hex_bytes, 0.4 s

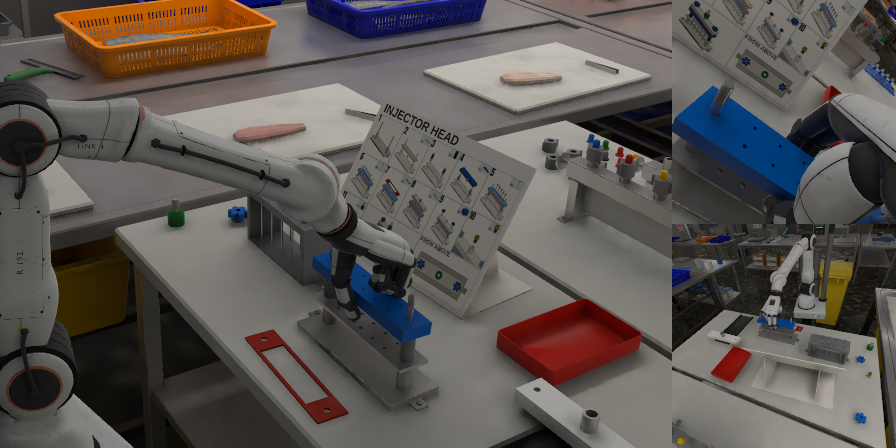R 84 860 1357, 1 100 -1, 84 0 55, 25, tips 22 42 174, 33 93 177, 8 85 174, -14 61 79, -31 60 72. Base. Camera 1811, 2 46 89, 100 -4 0

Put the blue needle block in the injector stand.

8037FB824800800800D517F77F280B800800800800800800800800800800800800800800800
